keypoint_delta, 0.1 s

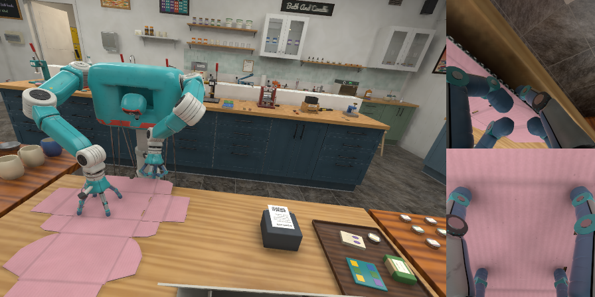R -435 574 635, 1 100 0, -73 1 69, 126, tips 0 -73 123, 74 0 123, 0 73 123, -73 0 123. L -280 555 799, 1 93 -37, -4 37 93, 6, tips 0 0 124, 19 0 91, 0 -19 91, -19 0 91. Base. Camera 1387, 4 41 91, 100 -9 0

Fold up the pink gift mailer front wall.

R499506502495500508505499494t500501500i497500501m500497502r500500500 L499493493500497493500502505t500494496i500500500m500500500r500500500 B500500500
